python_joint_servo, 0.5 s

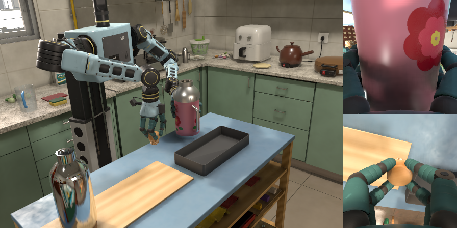R joints 111 62 -125 109 -85 72 137, 448 -284 146, 0 1 -100, 6 100 1, 12, tips 20 -13 129, 19 15 130, -19 16 130, -19 -16 130. L joints 22 54 -67 122 -33 -19 -13, 443 31 123, 67 -69 -26, 72 70 0, 106, tips 19 61 131, 19 -61 132, -19 -64 131, -19 63 131. Torso joints 791. Base. Camera 968 -1138 627, -43 82 -38, 90 44 -5
right.servo_j([1.941, 1.074, -2.175, 1.901, -1.483, 1.249, 2.387])
right.gripper.move(0.012)
right.move_thumb(0.020, -0.013, 0.129)
right.move_index(0.019, 0.015, 0.130)
right.move_middle(-0.019, 0.016, 0.130)
right.move_ring(-0.019, -0.016, 0.130)
left.servo_j([0.377, 0.941, -1.169, 2.132, -0.570, -0.332, -0.231])
left.gripper.move(0.106)
left.move_thumb(0.019, 0.061, 0.131)
left.move_index(0.019, -0.061, 0.132)
left.move_middle(-0.019, -0.064, 0.131)
left.move_ring(-0.019, 0.063, 0.131)
torso.move(0.791)
base.move(0.000, 0.000, 0.000)

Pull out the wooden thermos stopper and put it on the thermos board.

right.servo_j([1.655, 1.067, -2.155, 1.768, -1.635, 1.060, 2.376])
right.gripper.move(0.000)
right.move_thumb(0.019, -0.003, 0.125)
right.move_index(0.019, -0.002, 0.122)
right.move_middle(-0.019, -0.003, 0.122)
right.move_ring(-0.019, 0.002, 0.122)
left.servo_j([0.396, 0.944, -1.190, 2.129, -0.591, -0.335, -0.199])
left.gripper.move(0.091)
left.move_thumb(0.019, 0.032, 0.134)
left.move_index(0.019, -0.021, 0.134)
left.move_middle(-0.019, -0.020, 0.134)
left.move_ring(-0.019, 0.018, 0.133)
torso.move(0.792)
